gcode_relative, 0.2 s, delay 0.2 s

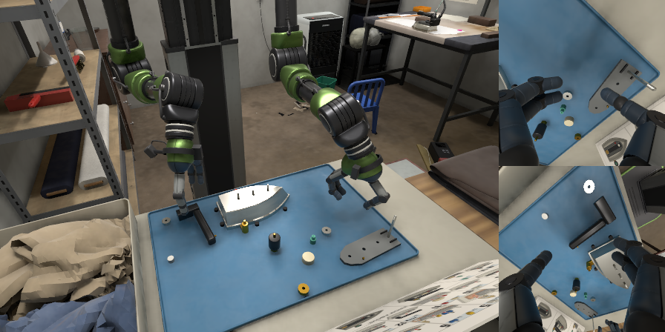R 409 -175 946, 1 1 -100, -89 46 0, 91, tips 0 -54 145, 12 54 147, -12 53 147. L 537 204 886, -1 0 -100, 87 50 -1, 51, tips 0 35 132, 12 -33 133, -12 -34 133. Base. Camera 975 -220 1419, -76 27 -59, 36 93 -4

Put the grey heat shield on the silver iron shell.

T1 G91 G1 X-0.1 Y-0.9 Z0.5 A0.1 B-0.1 C-0.1 S91.2
T2 G91 G1 X26.0 Y0.5 Z-16.2 A0.5 B0.1 C-7.4 S51.2
